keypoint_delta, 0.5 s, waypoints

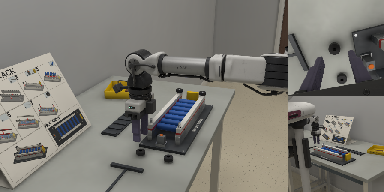R -13 464 950, 1 100 0, 40 0 92, 44. Base. Camera 1354, 0 34 94, 100 1 0

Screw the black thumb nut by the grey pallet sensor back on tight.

R500528496508500496488500503 B500500500
